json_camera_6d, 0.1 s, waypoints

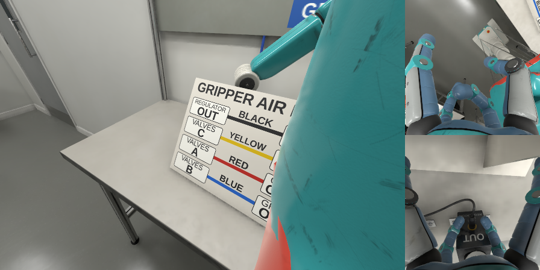R 114 -6 622, -6 72 69, -23 -68 70, 109, tips 0 -95 109, 95 0 109, 0 28 123, -28 0 123. L -311 -187 -63, 0 82 58, 54 -49 68, 50, tips 0 32 123, 73 0 123, 0 -32 123, 17 0 79. Base. Head -57 35. Camera 412, 0 -81 -58
{"right": {"position": [0.114, -0.006, 0.622], "rotation": [-0.971, 0.121, -0.206, -0.232, -0.679, 0.696], "gripper": 0.109, "thumb": [0.000, -0.095, 0.109], "index": [0.095, 0.000, 0.109], "middle": [0.000, 0.028, 0.123], "ring": [-0.028, 0.000, 0.123]}, "left": {"position": [-0.311, -0.187, -0.063], "rotation": [-0.840, -0.314, 0.444, 0.543, -0.486, 0.684], "gripper": 0.050, "thumb": [0.000, 0.032, 0.123], "index": [0.073, 0.000, 0.123], "middle": [0.000, -0.032, 0.123], "ring": [0.017, 0.000, 0.079]}, "base": [0.000, 0.000, 0.000], "head": [-0.999, 0.618]}

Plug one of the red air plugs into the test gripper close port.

{"right": {"position": [0.129, -0.017, 0.591], "rotation": [-0.999, -0.023, -0.026, -0.005, -0.660, 0.751], "gripper": 0.109, "thumb": [0.000, -0.095, 0.108], "index": [0.095, 0.000, 0.110], "middle": [0.000, 0.028, 0.123], "ring": [-0.029, 0.000, 0.123]}, "left": {"position": [-0.311, -0.187, -0.063], "rotation": [-0.841, -0.314, 0.441, 0.542, -0.487, 0.685], "gripper": 0.050, "thumb": [0.000, 0.032, 0.123], "index": [0.073, 0.000, 0.123], "middle": [0.000, -0.031, 0.123], "ring": [0.017, 0.000, 0.079]}, "base": [0.001, 0.000, 0.000], "head": [-0.991, 0.618]}
